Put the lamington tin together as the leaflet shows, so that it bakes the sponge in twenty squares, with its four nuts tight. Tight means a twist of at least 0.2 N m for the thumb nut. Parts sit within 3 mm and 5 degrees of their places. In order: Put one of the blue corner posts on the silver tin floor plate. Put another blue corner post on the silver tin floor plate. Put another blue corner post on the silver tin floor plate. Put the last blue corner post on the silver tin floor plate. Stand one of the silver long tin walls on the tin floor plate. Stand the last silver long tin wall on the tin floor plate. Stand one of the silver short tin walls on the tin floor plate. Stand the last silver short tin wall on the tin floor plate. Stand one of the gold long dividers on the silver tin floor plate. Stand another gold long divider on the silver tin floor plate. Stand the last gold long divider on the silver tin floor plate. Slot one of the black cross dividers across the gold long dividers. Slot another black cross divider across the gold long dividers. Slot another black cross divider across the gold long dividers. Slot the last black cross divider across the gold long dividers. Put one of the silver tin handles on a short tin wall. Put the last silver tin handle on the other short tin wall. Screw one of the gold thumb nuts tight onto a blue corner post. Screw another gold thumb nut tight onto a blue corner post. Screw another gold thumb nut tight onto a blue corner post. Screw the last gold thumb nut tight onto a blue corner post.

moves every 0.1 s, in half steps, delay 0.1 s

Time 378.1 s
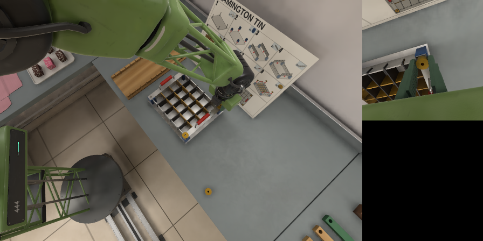C571 R526660317500600500562500421023e452513287

R500496500500500500508
hold
hold
R500502500500490500500
R500500500500476500500
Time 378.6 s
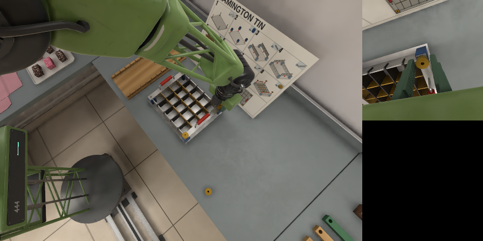C571 R526660317500600500562500422031e452513287

R500502500500456500500
R500500500500436500500
R500500500500424500500
R500500500500420500500
R500500500500418500500
